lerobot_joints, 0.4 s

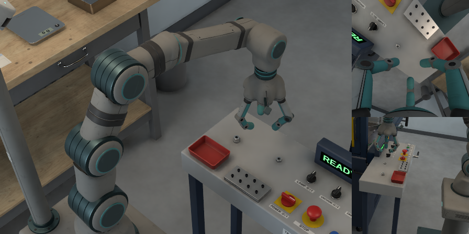R joints 4 7 13 88 1 72 -107, 548 -98 139, 0 1 -100, -22 98 1, 59, tips 0 -42 174, 33 19 171, -33 19 171. Camera -428 -825 1338, 48 54 -70, 71 -71 -6
{"j1.pos": 3.6, "j2.pos": 7.4, "j3.pos": 12.9, "j4.pos": 88.4, "j5.pos": 0.7, "j6.pos": 71.7, "j7.pos": -106.5, "grip.pos": 32, "thumb_x.pos": 0.0, "thumb_y.pos": -42.1, "thumb_z.pos": 174.1, "index_x.pos": 32.6, "index_y.pos": 18.9, "index_z.pos": 171.1, "middle_x.pos": -32.5, "middle_y.pos": 19.0, "middle_z.pos": 171.1}

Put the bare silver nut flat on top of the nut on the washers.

{"j1.pos": 7.8, "j2.pos": 10.3, "j3.pos": 13.0, "j4.pos": 85.8, "j5.pos": 0.1, "j6.pos": 71.0, "j7.pos": -112.3, "grip.pos": 33, "thumb_x.pos": 0.0, "thumb_y.pos": -41.2, "thumb_z.pos": 171.6, "index_x.pos": 35.3, "index_y.pos": 20.8, "index_z.pos": 171.2, "middle_x.pos": -35.3, "middle_y.pos": 20.6, "middle_z.pos": 171.3}
